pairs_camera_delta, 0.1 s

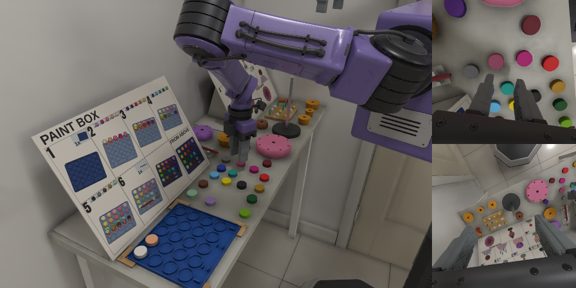R 335 -404 934, 0 86 50, -69 37 -63, 94. L 68 30 941, 1 87 49, 52 42 -74, 34. Base. Camera 1335, 0 -87 -50

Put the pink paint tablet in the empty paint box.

R: position x=+0 y=+0 z=+0 | L: position x=+16 y=-2 z=+27 rotation rx=+0.7 ry=-0.3 rz=-0.1 | base forward=+0 left=+0 turn_left=+0.0
